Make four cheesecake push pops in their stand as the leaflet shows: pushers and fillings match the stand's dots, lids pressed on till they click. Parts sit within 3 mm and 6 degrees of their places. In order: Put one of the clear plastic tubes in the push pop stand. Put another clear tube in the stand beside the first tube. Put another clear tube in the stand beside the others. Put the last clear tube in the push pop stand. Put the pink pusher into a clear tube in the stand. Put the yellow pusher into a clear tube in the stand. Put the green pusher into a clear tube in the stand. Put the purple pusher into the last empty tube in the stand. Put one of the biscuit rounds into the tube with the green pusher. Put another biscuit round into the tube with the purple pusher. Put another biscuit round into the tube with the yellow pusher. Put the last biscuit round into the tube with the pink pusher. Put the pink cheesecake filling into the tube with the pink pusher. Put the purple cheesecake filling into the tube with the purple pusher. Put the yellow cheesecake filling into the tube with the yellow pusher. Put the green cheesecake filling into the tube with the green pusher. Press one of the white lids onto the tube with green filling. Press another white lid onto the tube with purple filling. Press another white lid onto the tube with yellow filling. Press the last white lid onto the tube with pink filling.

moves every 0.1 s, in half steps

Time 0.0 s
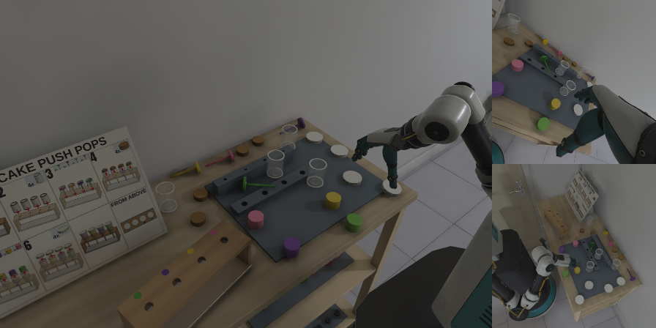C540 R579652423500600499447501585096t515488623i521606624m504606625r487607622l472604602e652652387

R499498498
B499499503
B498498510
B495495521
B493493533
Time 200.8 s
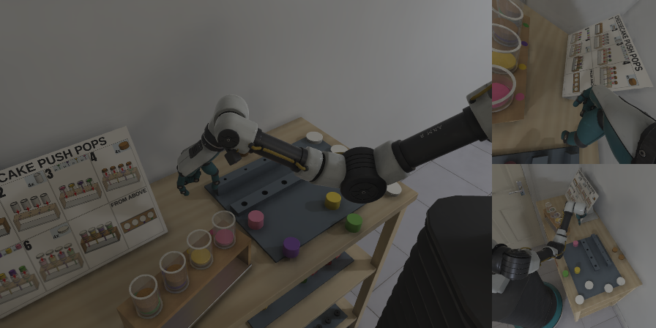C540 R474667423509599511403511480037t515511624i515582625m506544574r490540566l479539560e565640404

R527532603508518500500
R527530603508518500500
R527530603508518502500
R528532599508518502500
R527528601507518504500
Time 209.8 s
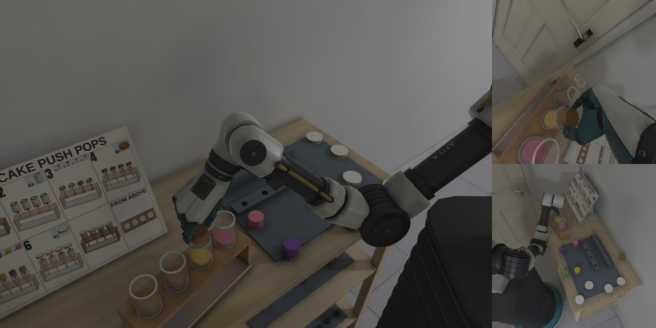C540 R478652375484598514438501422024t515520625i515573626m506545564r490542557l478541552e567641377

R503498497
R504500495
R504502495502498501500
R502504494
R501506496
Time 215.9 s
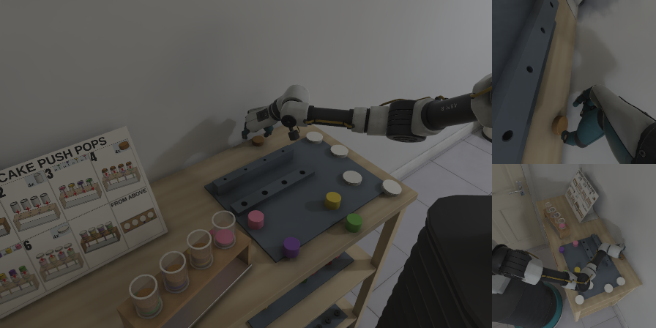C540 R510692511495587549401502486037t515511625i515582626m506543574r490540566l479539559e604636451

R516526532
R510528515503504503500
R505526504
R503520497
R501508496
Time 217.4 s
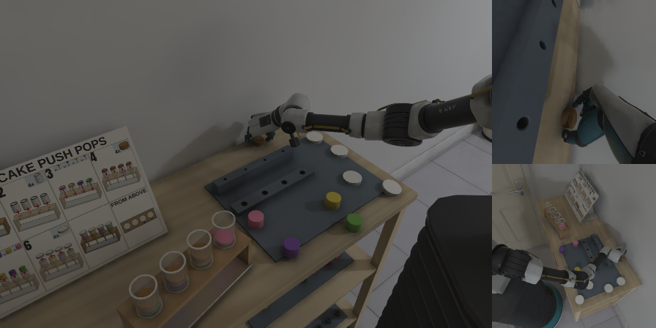C540 R512699515495586551401500488032t515514625i515579626m506543574r490540566l479539559e601637448

Rt500504500i500495500
Rt500504500i500494500
Rt500504500i500494500
Rt500504500i500494500
Rt500503499i500496499
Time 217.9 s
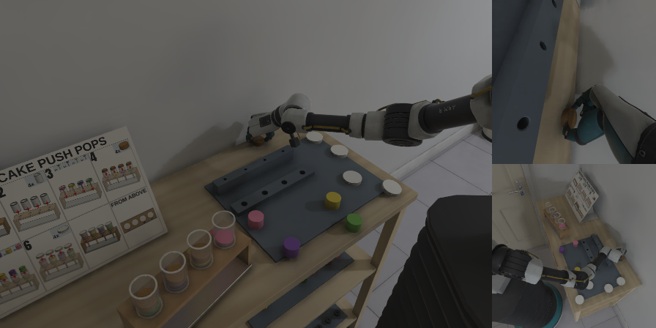C540 R512699515494586551401500488025t515519625i515573626m506543574r490540566l479539559e601637448

Rt500507499i500492498m500500497r500500498l500500498
Ri501493498r500500497l501500497
Rt501509499i501492499m500500497r500500497
Ri501493499m500500497r500500497l501501498
Rm500500497r500500497l500500498
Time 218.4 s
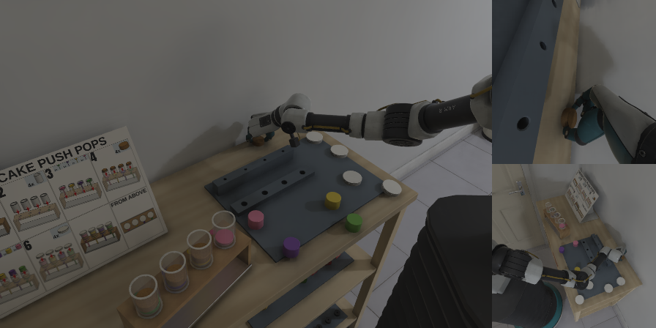C540 R512699515494586551401501488024t515519625i515572626m506543569r490540562l479540556e601637448

Rt500508499m500500497r500500497l500500498
hold
Rm500500497r500501498l500501498
hold
R501490496
R501484496m500501499r500501499l500501499
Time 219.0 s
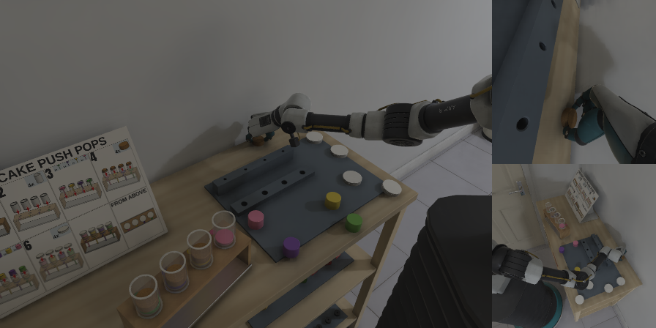C540 R512698515494586551401500488024t515519625i515572626m506543565r490541559l479541553e601637448

R502474494
R500466492
R497460482501496498500
R495460467501494496500
R488462449499490496500
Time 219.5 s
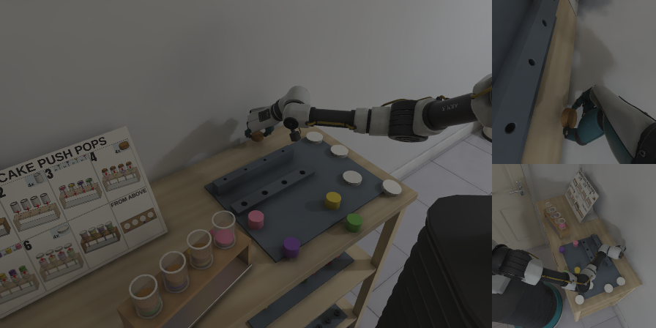C540 R511691511494586551401502486024t515519625i515572626m506544565r490542558l478541552e605636451

R482466432500486494500
R476466423502482494500
R473468411502478492500
R474466403502478492500
R475464399502476492500
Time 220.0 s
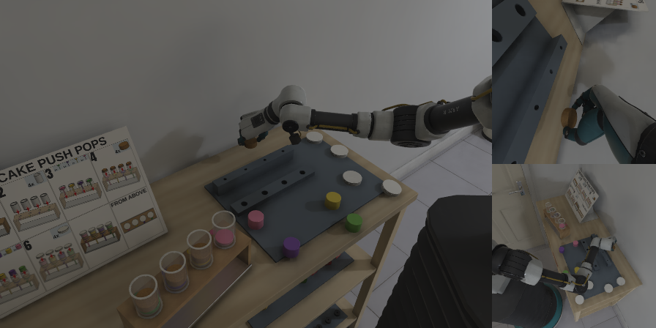C540 R505683491491585551405508470024t515519625i515572626m506544565r490542558l478541552e607638449

R477462398502476494500
R476460395502476494500
R478460396501476496500
R480460396499476498500
R483462399499476498500
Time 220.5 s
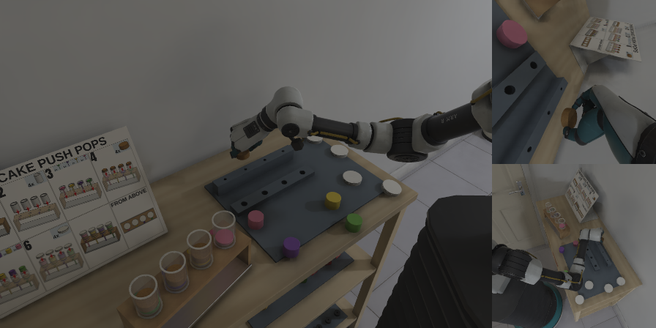C540 R499674466483585549413511451024t515519625i515572626m506544565r490542558l478541552e603644441

R482460397498476499500
R485460398498478501500
R492458398497478503500
R496458397498476501500
R498454398499476502500
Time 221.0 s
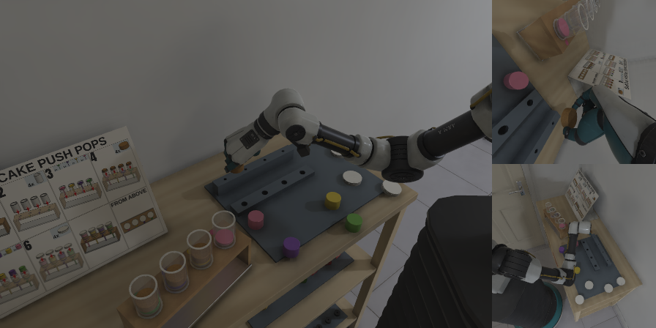C540 R496666443474586545423510437024t515519625i515572626m506544565r490542558l478541552e598650430

R495452395499476504500
R495454395497478503500
R493456394495476503500
R492456396495476503500
R494458398495476503500
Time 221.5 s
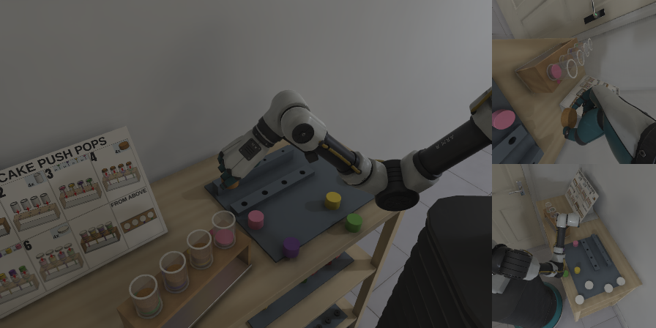C540 R493655415462586535439506421024t515519625i515572626m506544565r490542558l478541552e589654411

R496458403496476501500
R498462412496476501500
R498464420496478501500
R497472429495480503500
R500480434495482503500
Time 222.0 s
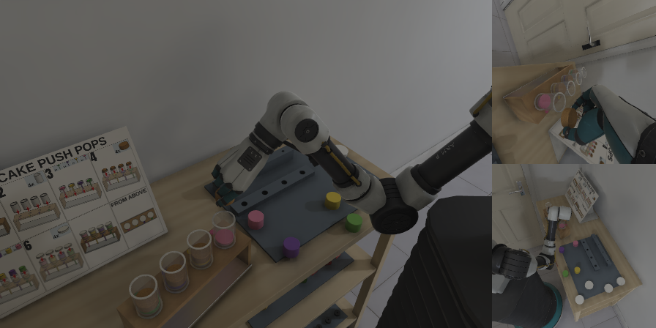C540 R492647397456586526453503412024t515519625i515572626m506544565r490542558l478541552e581652394

R501496446496486501500
R502514463498490499500
R502524480
R501524490
R501514496499500502500
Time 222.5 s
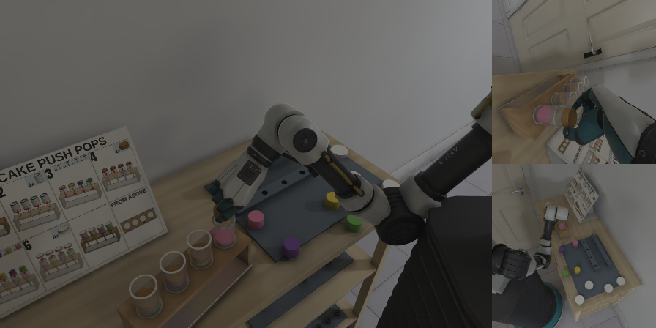C540 R491651388454586521460501408024t515519625i515572626m506544565r490542558l478541552e582653387

hold
R502500499
hold
R501498496
hold
R501496498t501508499r500501499
hold
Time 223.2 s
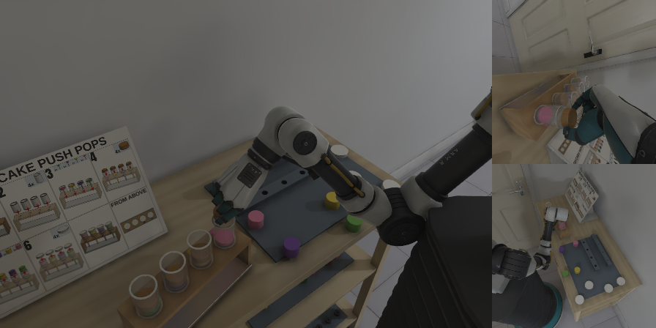C540 R491652388453586521460501408024t515519625i515572626m506544565r490542558l478541552e583653387

hold
hold
R503500497
R502502494501500498500
R502506494
R501506496
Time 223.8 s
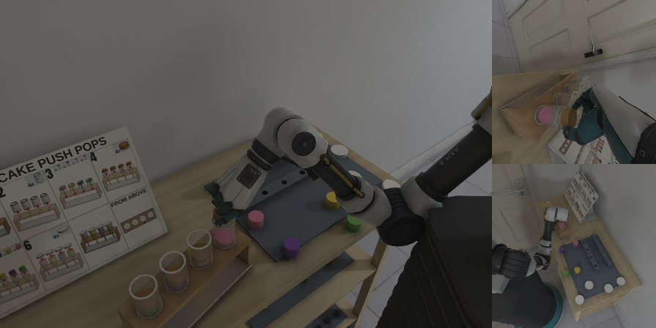C540 R491653388454586521460501408024t515519625i515572626m506544565r490542557l478541552e582653387

R503508497
R502506499
R502504499
hold
hold
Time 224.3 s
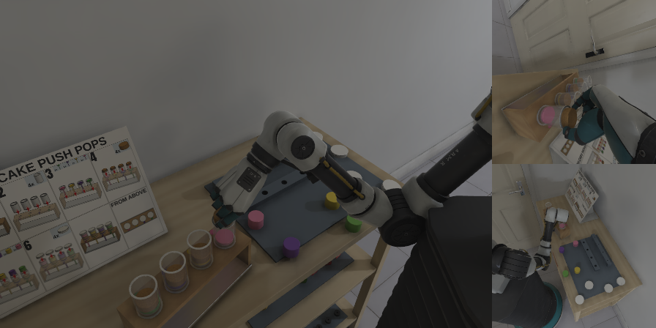C540 R491655388454586521460501408024t515519625i515572626m506544565r490542557l478541552e584654387

R503498497
hold
hold
R501496498
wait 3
Rt500504499i500496499
Rt499500500i500499500
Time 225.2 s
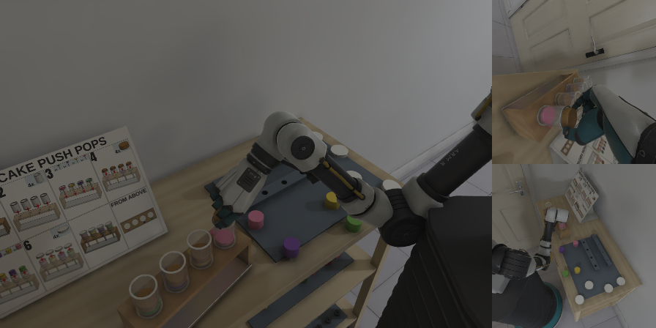C540 R491655388454586521460501408024t515519625i515572626m506544565r490542557l478541552e584654387

Rt500498500i500502500
Rt500496500i500504500
Rt500492500i500509500m500500502r500500502l500500502
Rt500495500m500499505l500499504
Ri500504500m500500506r500497504
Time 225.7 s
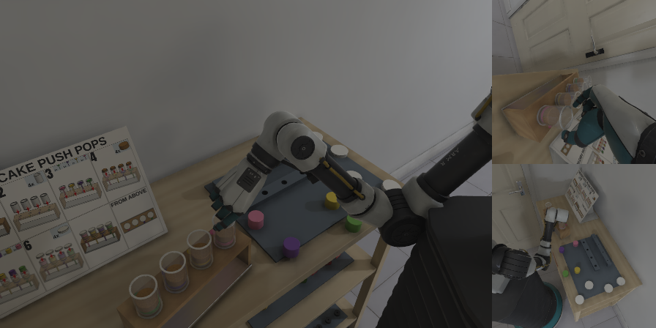C540 R491655388454586521460501408036t515512625i515581626m506544568r490542559l478541555e584654387

Rm500500506r500497504l501498503
Rm500500504r500498504l501499503
Rm500500503l501499503
Rr500500502l500500502
Rm500500501r500500502
hold
R502494499t500499500i500501500r500501501
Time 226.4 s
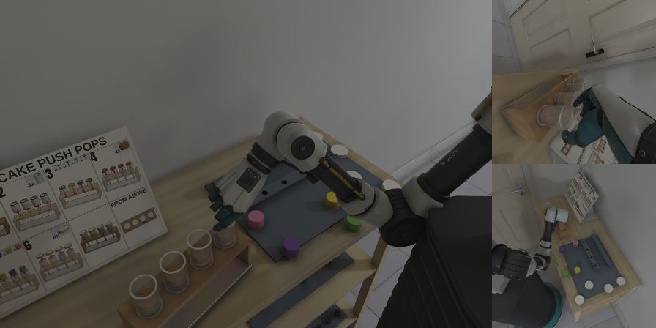C540 R491655388454586521460501408036t515512625i515581626m506544574r490539565l479539559e584654387

R502488499
R504480501
R509476511i500501500
R514474525498502499500
R520482541495508496500
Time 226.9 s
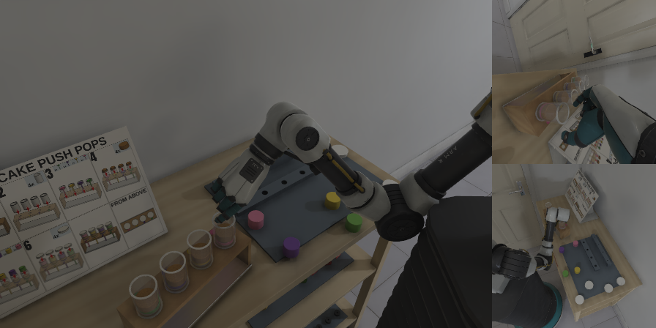C540 R493651391454587521459500409037t515511625i515583626m506544574r490540566l479539559e583654390

R525492551492514491500
R527502558489522487500
R529510560486526484500
R529518558484530483500
R528522556483532481500
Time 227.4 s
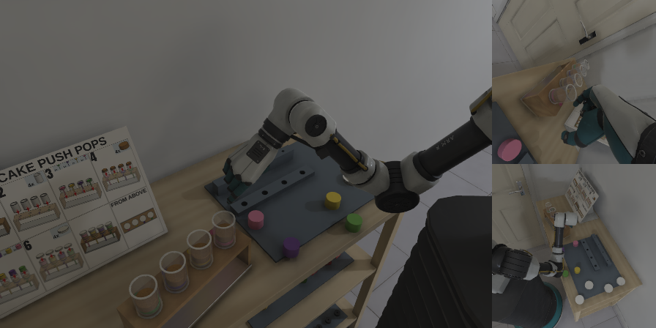C540 R500653406469593518441497419037t515511625i515583626m506544574r490540566l479539559e589654410

R525530551483534481500
R522536548483534481500
R519546543483532481500
R516552538483532481500
R513562533482534482500
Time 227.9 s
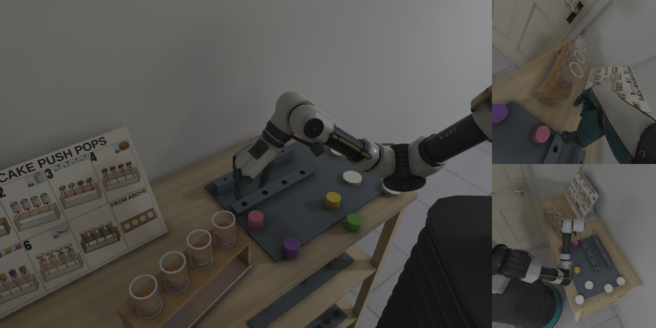C540 R505665417490599509421497439037t515511625i515583626m506544574r490540566l479539559e598652425

R513568529482532482500
R514576525485528485500
R512578518489522488500
R509574511494512492500
R507566504
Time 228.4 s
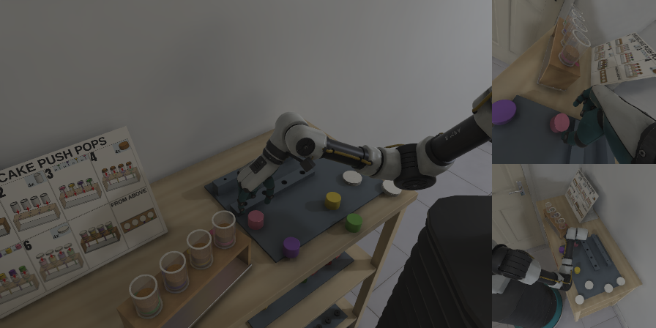C540 R508683422501600499411501455037t515511625i515583626m506544574r490540566l479539559e605653427

R504554499
R503542497
R501528498
R502518499
R501508498
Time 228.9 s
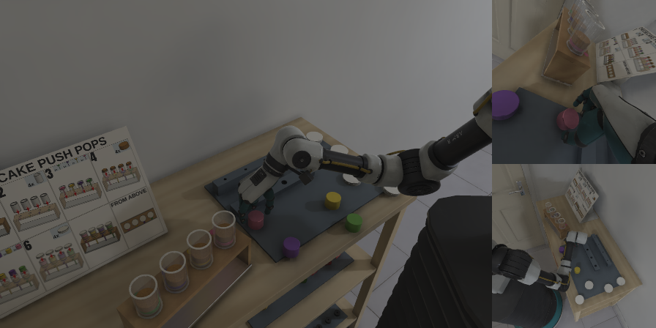C540 R509693422501600500411501455037t515511625i515583626m506544574r490540566l479539559e606655424

R501502498
hold
R501498498
hold
R502498499
R502496499
hold
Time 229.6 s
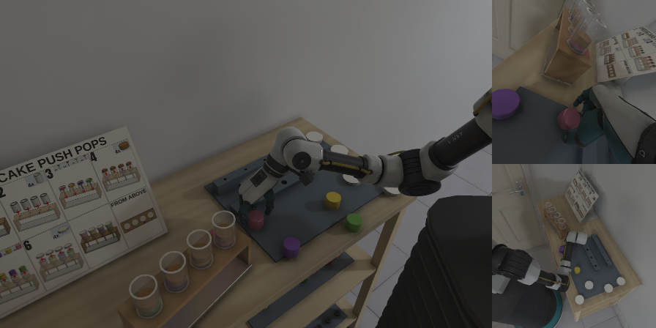C540 R509693422501600500411501455037t515511625i515583626m506544574r490540566l479539559e607655424

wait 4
R499498498
hold
hold
hold
Rt500505500i500495500
hold
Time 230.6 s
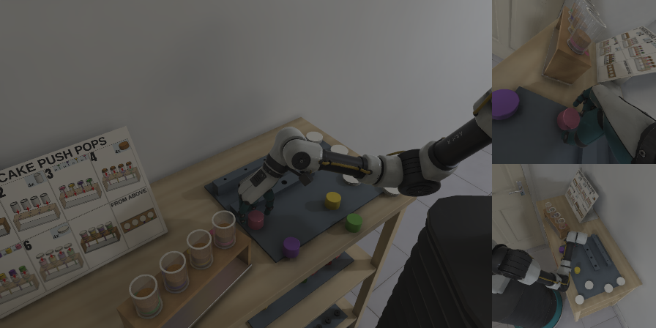C540 R509693422501600500411501455036t515512625i515582626m506544574r490540566l479539559e606655424

Ri500495500
Rt500504500i500495500
Rt500504500i500494500
Rt500504500i500494500
Rt500504500i500494500
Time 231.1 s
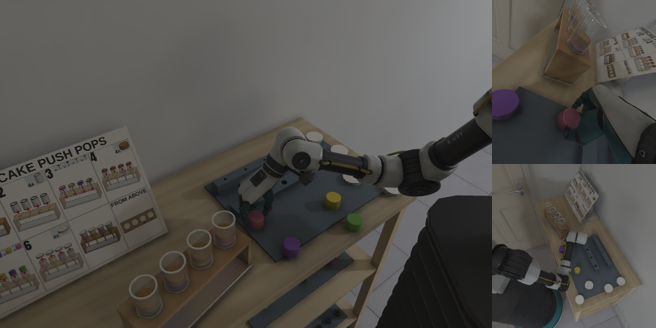C540 R509693422501600500411501455026t515518625i515573626m506544574r490540566l479539559e606655424

Rt500501500i500498500
Rt501505499i501494499m500500499r500500499l500500499
Rt501508498i501492498m500500497r500500497l501500497
Rt501509498i501491498
Rt500509499m500500497r500500497l501500497
Rm500500497r500500497
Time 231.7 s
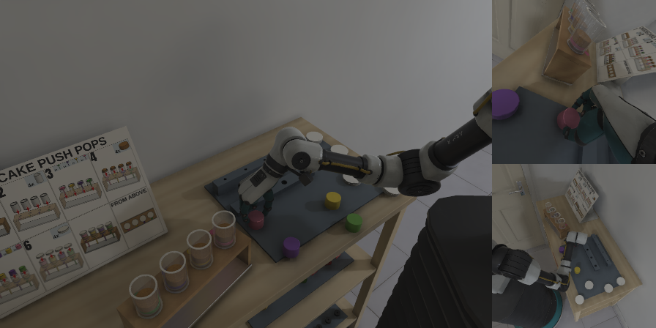C540 R509693422501600500411501455024t515519624i515571625m506544570r491540562l479539556e606655424

Rm500500497l500500498
Rm500500497r500500497l500500498
hold
R501492498m500500497r499501498l500501499
R501484498
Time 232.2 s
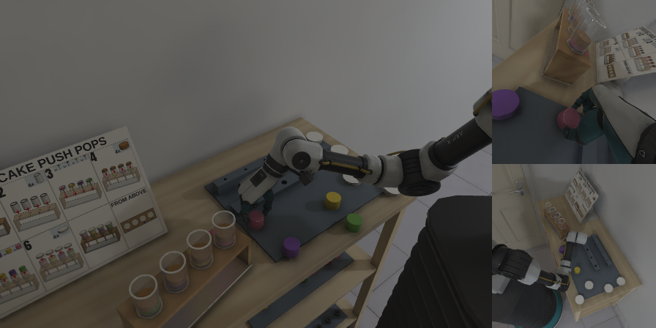C540 R509693422501600500411501455024t515519624i515571625m506544566r490540559l479540553e606655424

R499472498
R499462498m500501499r500501499l500501499
R498452493
R495442488
R489434480502502501500
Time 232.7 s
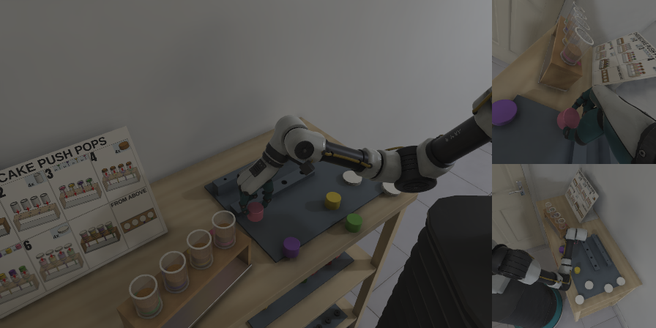C540 R508682421501600500411501455024t515519624i515571625m506545564r490541558l478541552e605654426

R484426475
R479416465501504502500
R475404457503504505500
R474396453504504509500
R474392453503502511500
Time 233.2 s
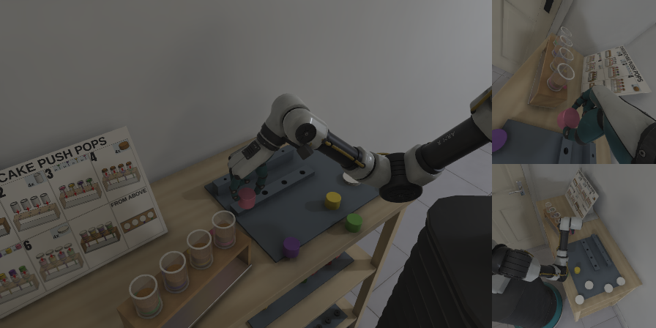C540 R502663413497600502410498457024t515519624i515571625m506545564r490541558l478541552e593654418

R470398452501504511500
R465406448500504508500
R461426441499504502500
R463450433497504495500
R468472431497502489500
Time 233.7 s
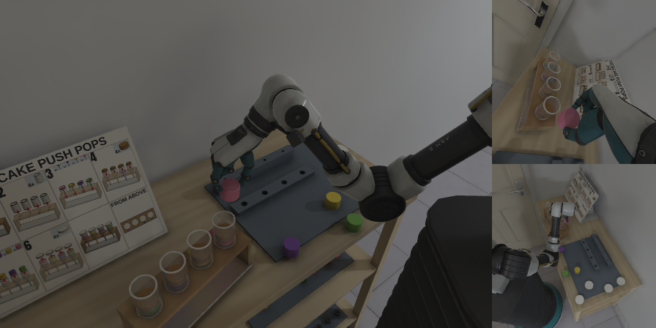C540 R493643398494600501408495461024t515519624i515571625m506545564r490541558l478541552e576649399

R475484433496500486500
R484498448497498489500
R493516465500498494500
R499526481501498496500
R503526490
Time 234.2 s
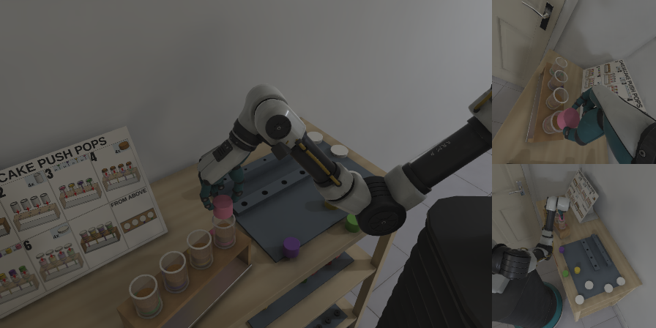C540 R489645389502600500409501460024t515519624i515571625m506545564r490541558l478541552e570645387

R502516494
R503508497
hold
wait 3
R502498499
hold
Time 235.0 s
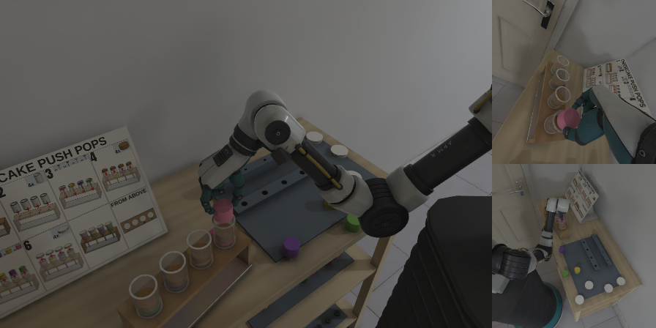C540 R489648389502600500409501459024t515519624i515571625m506545564r490541558l478541552e571646386

Rt502508499r500501500
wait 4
R503496497
hold
hold
R504496495t499509499
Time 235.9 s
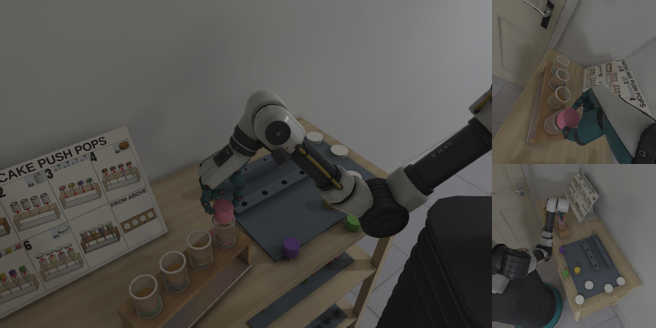C540 R490648389502600500409501459024t516519625i515571625m506545564r490542558l478541552e572646386

R504498495501500502500
R504500495
R503504497
R502504499502500501500
R502506499
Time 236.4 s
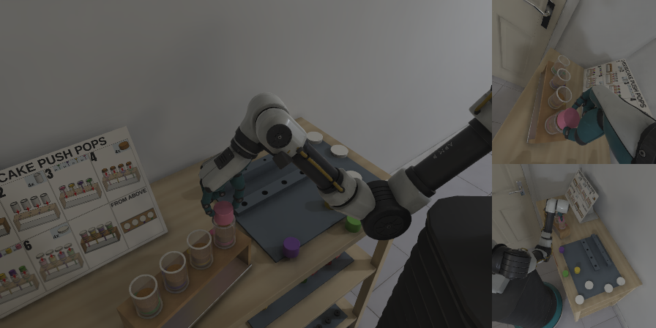C540 R490650388501600500409501459024t515519625i515571625m506545564r490542558l478541552e573647385

R502506499
R502508499
R502508499
R501508498
R501506498
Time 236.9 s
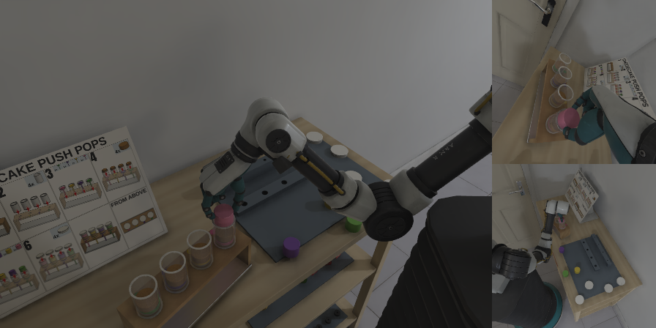C540 R490652388501600501409501459024t515519625i515571625m506545564r490542558l478541552e574648385

R502506499
hold
R503500497
R501498496t501508499
hold
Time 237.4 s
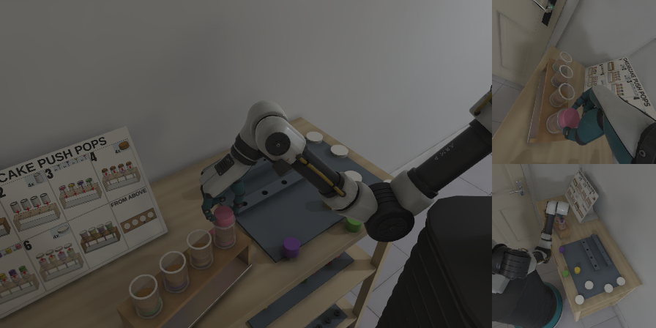C540 R490654388501600501409501459024t515519625i515571625m506545564r490542558l478541552e574648385

hold
hold
hold
Rt501504499i500496499
Rt499500500i500499500
Rt500498500i500502500
